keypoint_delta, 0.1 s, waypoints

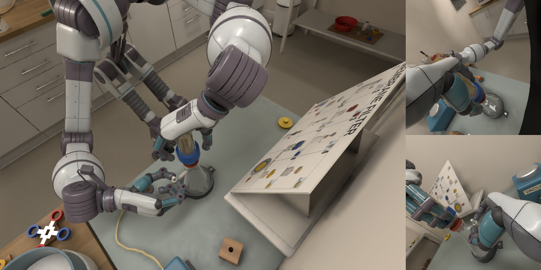R -121 563 269, 69 26 67, 70 -1 -72, 2, tips 24 42 133, 27 75 135, 9 54 93. L -84 477 312, 0 100 0, 99 0 14, 72, tips 21 -12 153, 30 -104 154, 6 -104 155. Camera 1525, -7 80 59, 100 9 0

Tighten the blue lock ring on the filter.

R501500500502499496495500503t500501499i500500500m500499500 L500501500499500503500500498t500500500i500500500m500499500
